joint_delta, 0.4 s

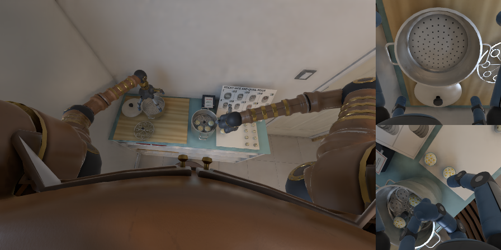R joints 47 82 -140 127 28 -68 -67, 488 -233 207, 32 -10 -94, -94 12 -33, 96, tips 0 -141 158, 35 0 179, 0 -26 113, -35 0 179. L joints 59 54 -98 79 55 -78 75, 675 373 143, -1 0 -100, -67 -74 0, 195, tips 0 124 169, 123 0 170, 0 -124 170, -124 0 170. Torso joints 650. Base. Camera 97 7 1050, 39 4 -92, 10 -100 0

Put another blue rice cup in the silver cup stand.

R592481470489426591284499t500500500i501500500m500500500r500500500 L499500500499500500500499t500500500i500500500m500500500r500500500 B500500500
